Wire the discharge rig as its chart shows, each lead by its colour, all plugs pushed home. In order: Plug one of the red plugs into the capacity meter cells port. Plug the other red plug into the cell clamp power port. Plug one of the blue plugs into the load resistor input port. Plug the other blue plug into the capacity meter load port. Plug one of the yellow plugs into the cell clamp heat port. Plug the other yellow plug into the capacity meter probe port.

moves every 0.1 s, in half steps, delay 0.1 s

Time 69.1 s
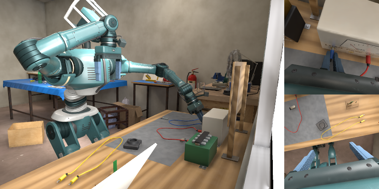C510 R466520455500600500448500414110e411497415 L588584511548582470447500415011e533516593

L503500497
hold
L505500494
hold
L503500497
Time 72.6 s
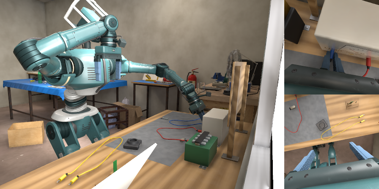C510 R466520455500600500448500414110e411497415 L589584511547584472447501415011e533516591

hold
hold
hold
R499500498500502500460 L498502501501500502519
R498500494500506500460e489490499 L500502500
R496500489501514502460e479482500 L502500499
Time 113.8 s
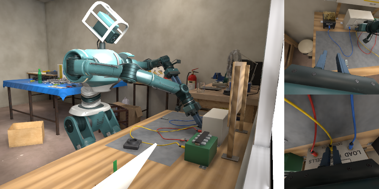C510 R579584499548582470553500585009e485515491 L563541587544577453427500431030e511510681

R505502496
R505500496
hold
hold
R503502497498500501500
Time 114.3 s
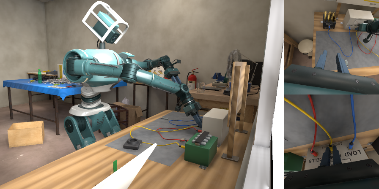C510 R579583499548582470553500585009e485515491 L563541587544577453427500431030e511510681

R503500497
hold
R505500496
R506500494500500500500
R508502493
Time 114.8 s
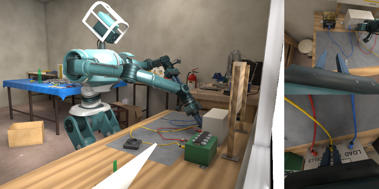C510 R579583498548582469553501585009e486515492 L563541587544577453427500431030e511510681

R508502493
R508502493500500500500
R508500493
R508502493500500500500
R510500491500500500500
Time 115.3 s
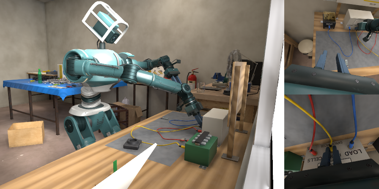C510 R580583498547583470553501585009e486516494 L563541587544577453427500431030e511510681

R510500491500500500500
R510502491500502500500
R510502491
R508500491500500500500
R508500491500500500500
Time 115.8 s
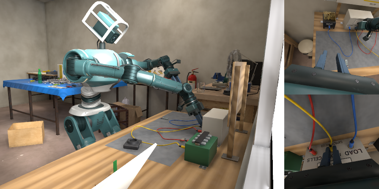C510 R581583497545584470554501584009e486517496 L563541587544577453427500431030e511510681

R509502489500500500500
R509502489500502500500
hold
R509502489500500500500
hold
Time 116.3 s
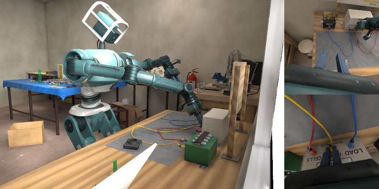C510 R581583497543585471554501584009e487518497 L563541587544577453427500431030e511510681

R511502488498500501500
R509500489498502501500
R502502499499500498500
hold
hold
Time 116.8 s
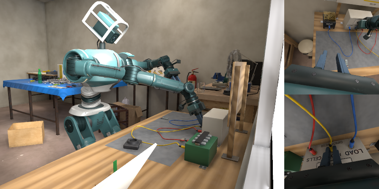C510 R581583497541586471554502584009e487518499 L563541587544577453427500431030e511510681

hold
hold
hold
R500502500
hold
R498500501
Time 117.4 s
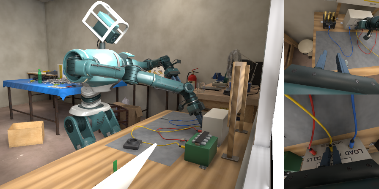C510 R581583497542586471554502584009e487518498 L563541587544577453427500431030e511510681

hold
R497500503
hold
hold
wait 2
R498500501503500501531
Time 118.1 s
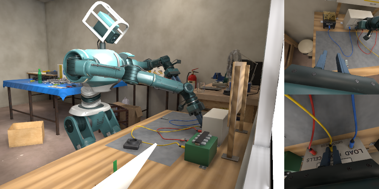C510 R581583497543586471554502584009e487518497 L563541587544577453427500431030e511510681

R500500500
R501500497
hold
hold
hold
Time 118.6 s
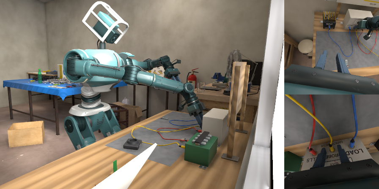C510 R581584497542586472554501584040e487518497 L563541587544577453427500431030e511510681

R499492503
R497482503
R491466505
R486452509
R472440505497500497500
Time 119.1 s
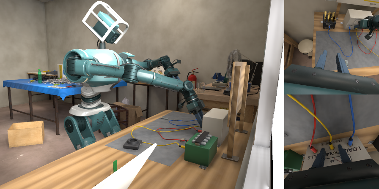C510 R580580498542586472554501584040e486515495 L563541587544577453427500431030e511510681

R456434499495498491500
R437436493494498489500
R425444488496498487500
R421452481496498489500
R421456477495498491500
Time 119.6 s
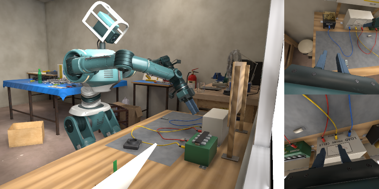C510 R567563497550581469552500585040e478499477 L563541587544577453427500431030e511510681

R423460476495496491500
R425464473496496493500
R425466469496496493500e434466450
R426466465496496493500
R424468459496496493500
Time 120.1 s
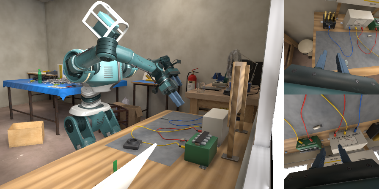C510 R547552490558575468549499587040e461488460 L563541587544577453427500431030e511510681

R422470453496496493500
R423478449496496493500e408492454
R423482449496496493500
R433486454496498495500
R448492462497498497500
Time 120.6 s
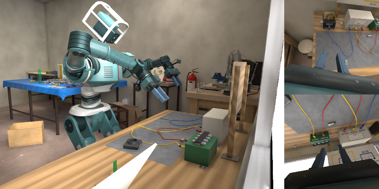C510 R526545478565569468546499589040e437485447 L563541587544577453427500431030e511510681

R466496473497498499500
R480498483
R491498492499500498500e487496498
hold
hold
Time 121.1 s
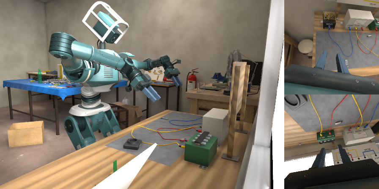C510 R517543472567567468544499590040e424487443 L563541587544577453427500431030e511510681

hold
hold
hold
hold
hold
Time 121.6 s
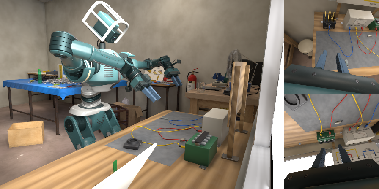C510 R517543472567567468544499590040e425487443 L563541587544577453427500431030e511510681

hold
hold
hold
hold
hold
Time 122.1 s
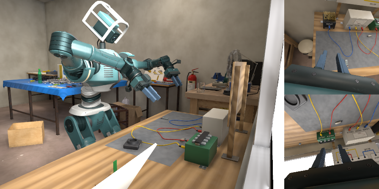C510 R517543472567567468544499590040e425487443 L563541587544577453427500431030e511510681

done
